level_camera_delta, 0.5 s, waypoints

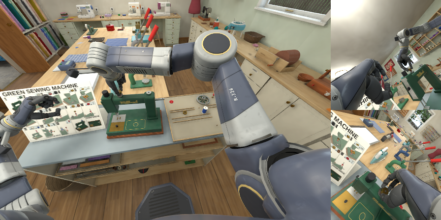R -233 355 419, 0 100 0, -32 0 95, 13, tips 14 31 123, 23 58 125, -1 60 124, -10 43 56, -22 42 51. L -450 352 323, 68 41 61, -29 91 -29, 12, tips 17 -28 106, 17 -66 108, 6 -43 74, -10 -40 66, -21 -39 59. Base. Head -11 50. Camera 625, 0 76 64, 100 0 0

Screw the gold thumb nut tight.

R501499502500502500487t507539480i498484493m506481490r500500500l501499501 L500500500500500500501t500500500i500500500m500499499r500500500l500500499 B500500500
